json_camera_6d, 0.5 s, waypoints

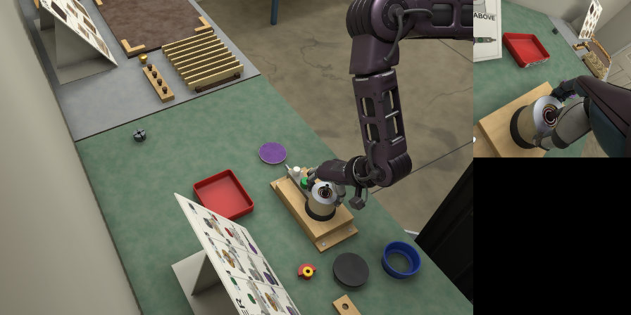R 199 83 913, 0 63 78, -74 -52 42, 54, tips 13 6 105, 20 72 105, 6 73 105, -8 34 49, -18 33 45. Base. Camera 861, 0 -63 -78
{"arm": {"position": [0.199, 0.083, 0.913], "rotation": [-0.673, 0.576, -0.463, -0.739, -0.524, 0.422], "gripper": 0.054, "thumb": [0.013, 0.006, 0.105], "index": [0.020, 0.072, 0.105], "middle": [0.006, 0.073, 0.105], "ring": [-0.008, 0.034, 0.049], "little": [-0.018, 0.033, 0.045]}, "base": [0.000, 0.000, 0.000]}

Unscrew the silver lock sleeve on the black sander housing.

{"arm": {"position": [0.199, 0.082, 0.913], "rotation": [-0.364, 0.723, -0.588, -0.932, -0.283, 0.228], "gripper": 0.039, "thumb": [0.013, 0.038, 0.099], "index": [0.019, 0.057, 0.104], "middle": [0.005, 0.057, 0.102], "ring": [-0.008, 0.035, 0.047], "little": [-0.018, 0.034, 0.044]}, "base": [0.000, 0.000, 0.000]}
